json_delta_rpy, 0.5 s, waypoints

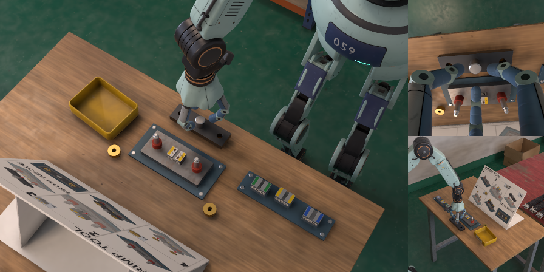R 417 -196 70, 0 -1 -100, 59 80 0, 40, tips 0 -28 147, 24 14 147, -24 14 147. Base. Camera 996 180 1191, -42 -26 -87, -54 84 1

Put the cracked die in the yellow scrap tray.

{"arm": {"position": {"x": 77.2, "y": -0.3, "z": 5.6}, "rotation": {"roll": 0.4, "pitch": -0.2, "yaw": -50.5}, "grip": 0.33, "thumb": {"thumb_x": 0.0, "thumb_y": -3.1, "thumb_z": 0.0}, "index": {"index_x": 3.5, "index_y": 1.8, "index_z": 0.0}, "middle": {"middle_x": -3.6, "middle_y": 1.8, "middle_z": 0.0}}, "base": {"forward": -0.4, "left": 0.3, "turn_left": 0.0}}
